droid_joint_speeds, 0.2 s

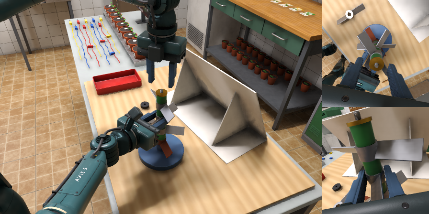R joints 64 5 -95 76 -27 -27 -81, 561 190 170, 67 72 -17, 73 -68 0, 33. L joints 109 30 -109 70 -71 88 100, 564 204 290, 0 0 -100, 89 -45 0, 46. Torso joints 504. Camera 525 -356 656, 5 77 -63, 100 -6 0

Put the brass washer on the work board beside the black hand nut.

[0.00, 0.00, 0.00, 0.00, 0.00, 0.00, 0.00, 1.00, -0.09, -0.02, -0.06, 0.04, -0.05, -0.13, 0.02, 0.58, -0.001]
